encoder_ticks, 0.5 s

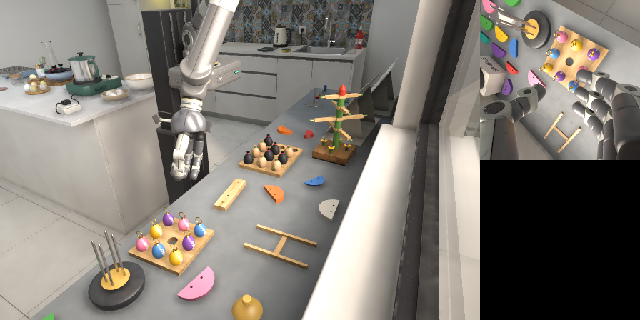R joints 17 43 -44 125 -69 -15 -85, 316 -486 1016, 6 -47 -88, -44 78 -45, 46, tips 0 -35 176, 30 33 178, 0 34 178, -30 33 178. Torso joints 922. Base. Camera 840 -1044 1451, -45 76 -48, 87 49 -3
2244,2543,1544,3469,1266,1875,1085,46,0,-35,176,30,33,178,0,34,178,-30,33,178,922,0,0,2048

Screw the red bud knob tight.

2349,2560,1631,3397,1389,2000,1362,46,0,-36,176,30,33,178,0,34,178,-30,33,178,921,0,0,2048
